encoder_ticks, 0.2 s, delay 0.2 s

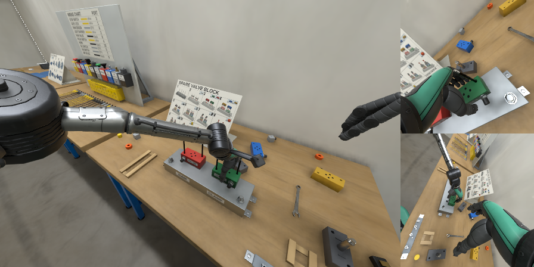R joints 18 67 52 134 110 -115 13, 271 -326 361, -1 0 -100, 86 50 -1, 96, tips 15 -12 123, 21 106 124, 4 106 125, -13 107 122, -28 104 102. L joints 111 3 -114 90 76 -46 56, 471 -153 86, -6 7 -100, -75 65 9, 61, tips 15 -8 124, 21 -85 126, 4 -85 125, -13 -85 122, -27 -87 109. Torso joints 235. Base. Camera 151 -11 502, 80 -10 -59, -11 -99 2
2254,2806,2645,3568,3296,739,2198,96,15,-12,123,21,106,124,4,106,125,-13,107,122,-28,104,102,3310,2086,753,3070,2909,1522,2681,61,15,-8,124,21,-85,126,4,-85,125,-13,-85,122,-27,-87,109,235,0,0,2048

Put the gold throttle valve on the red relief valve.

2162,2767,2696,3580,3209,747,2184,96,15,-7,124,21,101,125,4,101,125,-13,101,122,-28,100,104,3349,2102,787,3085,2959,1489,2651,62,15,-8,124,21,-85,126,4,-85,125,-13,-85,122,-27,-87,109,235,0,0,2048
